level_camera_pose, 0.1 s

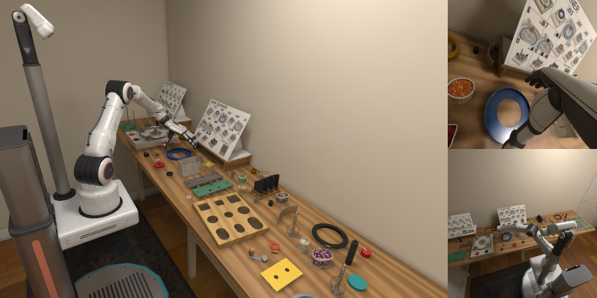R -259 679 1518, 4 100 0, 99 -4 9, 136, tips 21 -31 166, 30 163 168, 6 164 169, -18 164 164, -40 158 138. Base. Camera 748, 2 41 91, 100 -5 0
R435670629504600500599496509136t500500500i500500500m500500500r500500500l500500500 B500500500

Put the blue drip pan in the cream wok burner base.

R435673629504600500599496509136i500498501m500498501r500499501l500502499
